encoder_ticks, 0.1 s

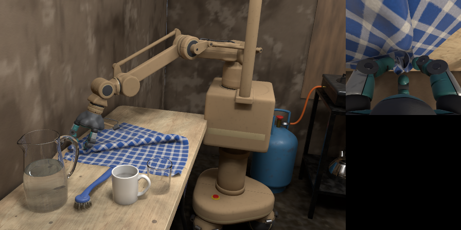R joints -52 82 112 0 66 -30, 559 678 47, 25 32 -91, 9 93 35, 36, tips 0 -29 120, 25 14 120, -25 14 120. Torso joints 64. Camera -14 1713 592, 20 -91 -35, -97 -23 4
1456,2978,3323,2049,2799,1704,36,0,-29,120,25,14,120,-25,14,120,64

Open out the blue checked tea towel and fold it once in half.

1458,2919,3320,2051,2799,1699,50,0,-37,120,32,18,120,-32,18,120,64
